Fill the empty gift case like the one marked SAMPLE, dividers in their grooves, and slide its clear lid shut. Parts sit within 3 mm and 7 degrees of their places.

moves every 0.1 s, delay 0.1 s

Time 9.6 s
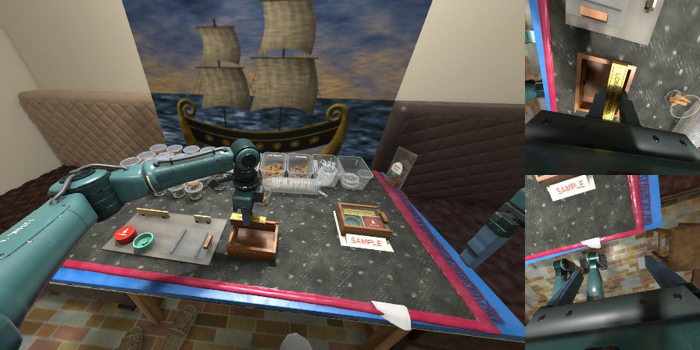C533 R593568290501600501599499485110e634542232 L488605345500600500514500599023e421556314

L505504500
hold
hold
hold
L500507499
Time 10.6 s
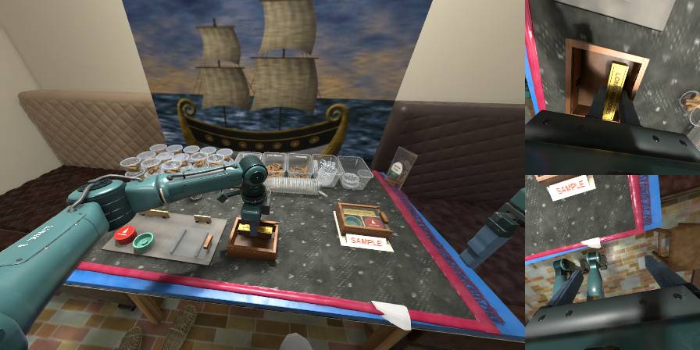C533 R593568290501600501599499485110e634542232 L493617345501600499514500599023e424561314

L500506500
L500502500500500500514
L500500500500500500504
L500499500
L500492499
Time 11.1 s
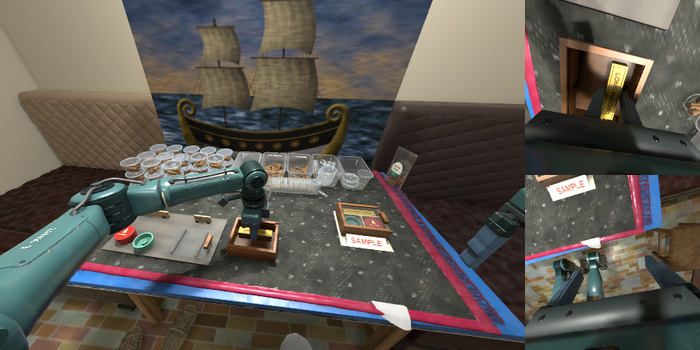C533 R593568290501600501599499485110e634542232 L493619345501600500514500599027e424563314

L500485499e499490502
L500486498
L499490495
L498495487
L497499481500500500487
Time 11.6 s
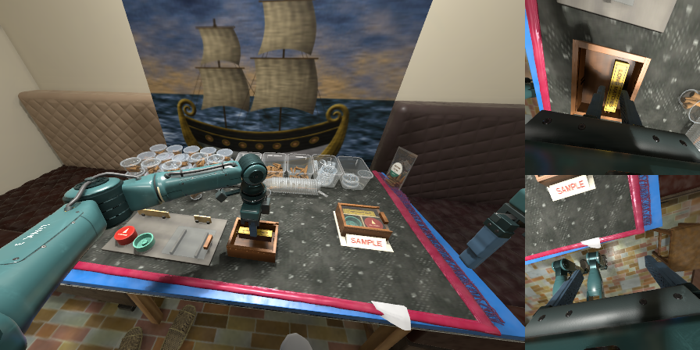C533 R593568290501600501599499485110e634542232 L493613343501600500514500599027e423560314

L497503481
L498505486
L499509494
L500512500
L500511505
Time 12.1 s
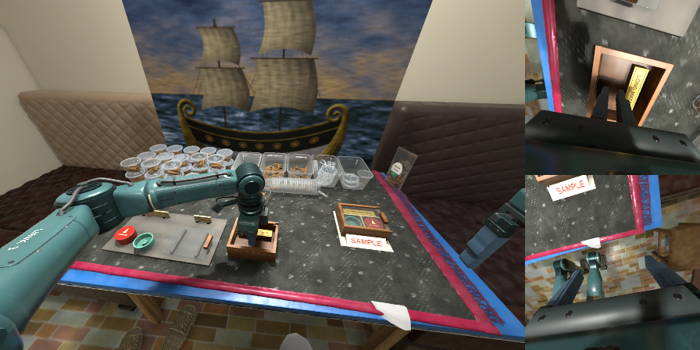C533 R593568290501600501599499485110e634542232 L491616336501600500514500599014e420562313

L501507508
L502503509
L502500508
L501499507
hold
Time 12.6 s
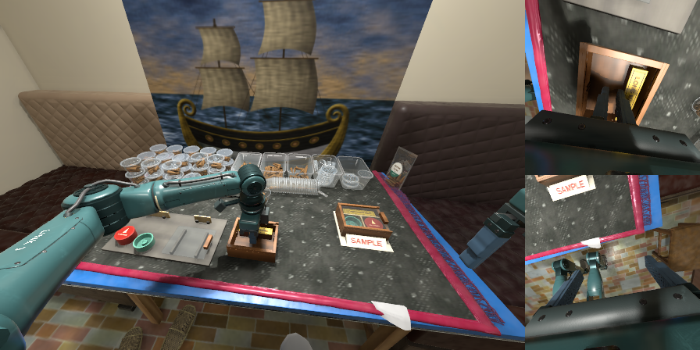C533 R593568290501600501599499485110e634542232 L492619339501600500514500599014e422563313

L500500502
hold
hold
hold
L500493498500500501500
L498485497500501501500
